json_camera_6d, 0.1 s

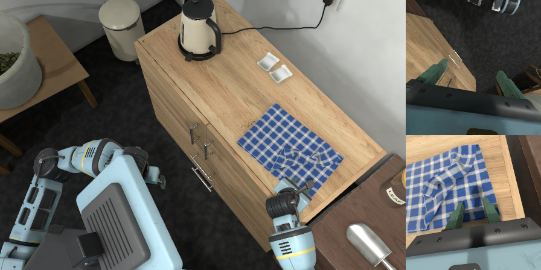R 339 176 1260, 51 -17 84, 71 64 -30, 42. L -190 160 1200, 2 40 92, -99 -10 6, 110. Camera 1767, -2 -40 -92
{"right": {"position": [0.339, 0.176, 1.260], "rotation": [0.490, -0.747, -0.450, 0.706, 0.642, -0.298], "gripper": 0.042}, "left": {"position": [-0.190, 0.160, 1.200], "rotation": [-0.122, 0.910, -0.396, -0.992, -0.105, 0.064], "gripper": 0.110}}

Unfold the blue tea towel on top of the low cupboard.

{"right": {"position": [0.339, 0.177, 1.262], "rotation": [0.490, -0.747, -0.450, 0.706, 0.642, -0.298], "gripper": 0.042}, "left": {"position": [-0.190, 0.160, 1.200], "rotation": [-0.122, 0.910, -0.396, -0.992, -0.105, 0.064], "gripper": 0.110}}
